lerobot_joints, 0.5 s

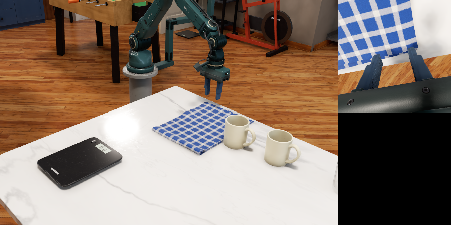R joints 6 35 89 0 56 84, 506 -52 973, 0 0 -100, -100 -1 0, 45. Camera 1326 -1128 1613, -62 63 -48, 70 71 2
{"j1.pos": 5.9, "j2.pos": 34.9, "j3.pos": 89.3, "j4.pos": -0.2, "j5.pos": 55.7, "j6.pos": 83.6, "grip.pos": 41}

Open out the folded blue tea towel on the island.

{"j1.pos": 5.8, "j2.pos": 37.8, "j3.pos": 93.7, "j4.pos": -0.2, "j5.pos": 48.5, "j6.pos": 82.7, "grip.pos": 41}
